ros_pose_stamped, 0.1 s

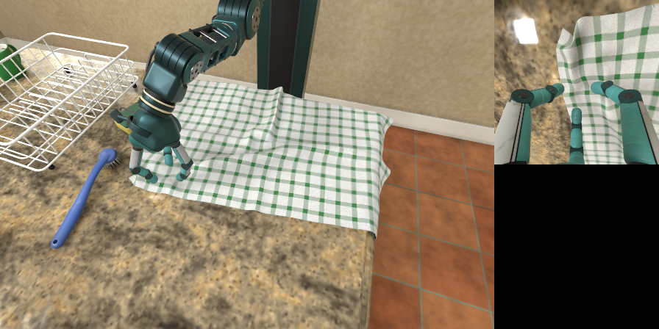R 734 -52 43, 14 -1 -99, -84 53 -12, 49, tips 0 -31 152, 30 17 153, -28 16 152. Camera 988 247 498, -57 -24 -79, -34 94 -4
pose: {position: {x: 0.7343, y: -0.0520, z: 0.0434}, orientation: {x: -0.483, y: 0.873, z: -0.039, w: 0.058}}
gripper: {position: 0.0490}
thumb: {thumb_x: 0.0000, thumb_y: -0.0315, thumb_z: 0.1522}
index: {index_x: 0.0303, index_y: 0.0175, index_z: 0.1532}
middle: {middle_x: -0.0277, middle_y: 0.0160, middle_z: 0.1524}

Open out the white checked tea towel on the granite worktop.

pose: {position: {x: 0.7042, y: -0.0683, z: 0.0774}, orientation: {x: -0.454, y: 0.890, z: -0.019, w: 0.029}}
gripper: {position: 0.0472}
thumb: {thumb_x: 0.0000, thumb_y: -0.0321, thumb_z: 0.1524}
index: {index_x: 0.0277, index_y: 0.0159, index_z: 0.1527}
middle: {middle_x: -0.0277, middle_y: 0.0158, middle_z: 0.1525}
